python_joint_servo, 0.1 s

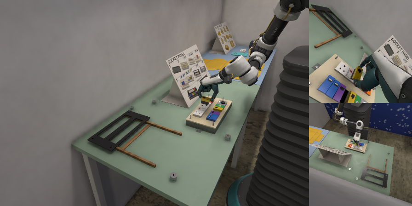R joints -33 23 124 -25 -91 85, 209 -423 122, -5 -14 -99, 28 -95 12, 24, tips 16 20 124, 17 73 125, 6 45 63, -11 43 56, -22 42 51. Torso joints 454. Base. Camera 1023 29 599, -61 -62 -48, -69 72 -4
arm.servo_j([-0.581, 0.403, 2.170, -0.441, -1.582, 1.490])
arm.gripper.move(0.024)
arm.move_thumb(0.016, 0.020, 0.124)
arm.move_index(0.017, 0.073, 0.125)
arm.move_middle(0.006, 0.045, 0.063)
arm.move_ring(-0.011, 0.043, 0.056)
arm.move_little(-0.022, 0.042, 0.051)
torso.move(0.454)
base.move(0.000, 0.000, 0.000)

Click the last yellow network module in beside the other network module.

arm.servo_j([-0.625, 0.322, 2.223, -0.448, -1.574, 1.516])
arm.gripper.move(0.009)
arm.move_thumb(0.019, 0.049, 0.115)
arm.move_index(0.019, 0.044, 0.116)
arm.move_ring(-0.011, 0.044, 0.055)
